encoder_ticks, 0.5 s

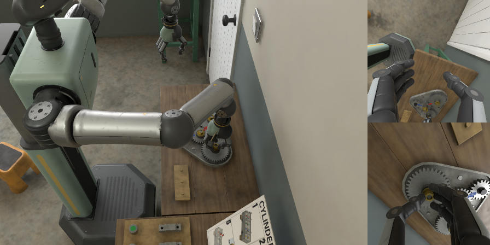R joints 98 14 -113 80 -71 15 1, 570 -73 63, -5 2 -100, -90 43 6, 14, tips 0 -15 144, 23 9 145, 0 17 147, -23 9 145. L joints 135 66 -127 129 -83 16 -13, 399 339 191, 0 0 -100, 95 31 0, 60, tips 0 40 145, 23 -38 147, 0 -38 147, -23 -38 147. Torso joints 706. Base. Camera 432 -778 1093, 1 62 -78, 100 -2 -1
3164,2210,764,2953,1240,2214,2059,14,0,-15,144,23,9,145,0,17,147,-23,9,145,3581,2801,604,3519,1100,2231,1896,60,0,40,145,23,-38,147,0,-38,147,-23,-38,147,706,0,0,2048

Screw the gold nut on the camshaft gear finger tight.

3145,2250,803,2999,1249,2158,2721,0,0,-9,142,23,8,145,0,7,145,-23,8,145,3589,2798,599,3517,1101,2235,1894,59,0,40,145,23,-38,146,0,-37,147,-23,-38,147,705,0,0,2048
